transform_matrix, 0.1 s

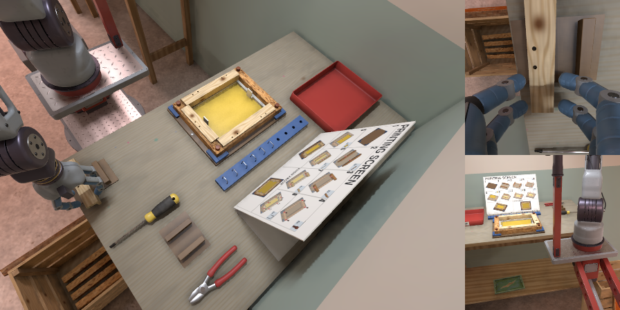R 682 -160 868, -1 0 -100, 3 100 0, 38, tips 18 -27 146, 18 27 146, -18 27 146, -18 -27 146. Base. Camera 1036 -15 1505, -27 35 -90, 65 75 10
matrix: -0.999 0.033 -0.006 0.682 0.033 0.999 0.004 -0.160 0.006 0.004 -1.000 0.868; gripper: 0.038; thumb: 0.018 -0.027 0.146; index: 0.018 0.027 0.146; middle: -0.018 0.027 0.146; ring: -0.018 -0.027 0.146
base: 0.000 0.000 0.000

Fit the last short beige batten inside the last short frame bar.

matrix: -0.999 0.051 -0.006 0.682 0.051 0.999 0.004 -0.161 0.006 0.004 -1.000 0.860
